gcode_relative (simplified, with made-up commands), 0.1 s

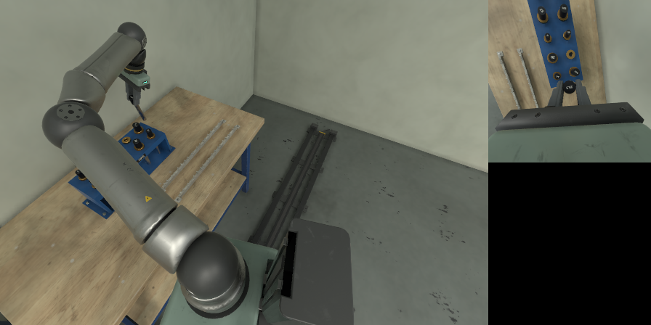R 503 -478 319, 32 15 -94, 90 -37 24, 23. Base. Camera -50 78 827, 14 -58 -80, -97 -24 0

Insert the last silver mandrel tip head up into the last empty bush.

G91 G1 X13.0 Y9.1 Z1.0 A3.1 B0.9 C-2.6 S0.5
